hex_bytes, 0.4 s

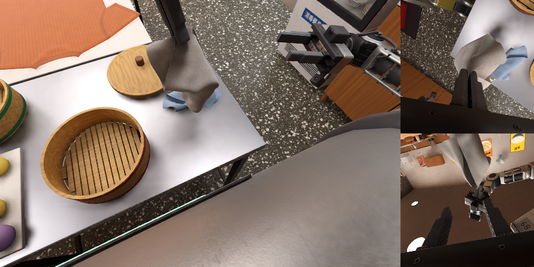R 189 277 360, -98 -17 -14, 14 0 -99, 50. L -33 200 288, 29 94 -16, -62 32 72, 2. Base. Head -25 62. Camera 1305, 0 88 47, 100 0 0

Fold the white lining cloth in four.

8008008008008008008B97F58317406EC94BB1FFEF800800800800800
